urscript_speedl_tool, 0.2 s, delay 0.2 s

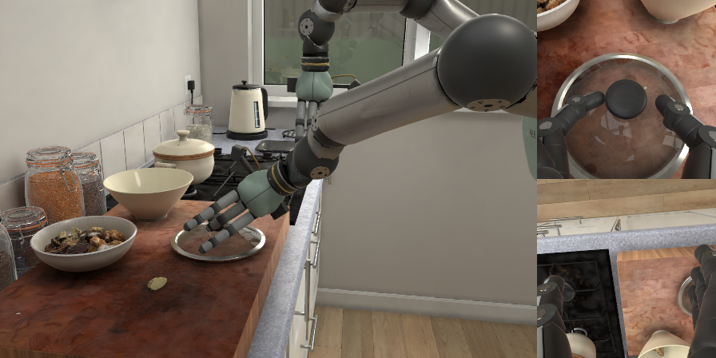R 97 235 1073, 0 100 0, -16 0 -99, 126, tips 0 -75 145, 23 74 147, 0 74 147, -23 74 147. L -89 351 888, -72 61 32, 41 0 91, 51, tips 0 39 145, 23 -101 130, 0 -30 146, -23 -101 130. Camera 1371, 0 29 96, 100 0 0

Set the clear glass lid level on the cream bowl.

speedl(in_tool([0.000, 0.000, 0.000, 0.00, 0.00, 0.00]), a=5) # right
rq_move(0) # right
set_thumb([0.000, 0.000, 0.000]) # right
set_index([0.000, 0.000, 0.000]) # right
set_middle([0.000, 0.000, 0.000]) # right
set_ring([0.000, 0.000, 0.000]) # right
speedl(in_tool([0.000, 0.000, 0.000, 0.00, 0.00, 0.00]), a=5) # left
rq_move(156) # left
set_thumb([0.000, -0.010, 0.001]) # left
set_index([0.000, 0.000, 0.000]) # left
set_middle([0.000, 0.000, 0.000]) # left
set_ring([0.000, 0.000, 0.000]) # left
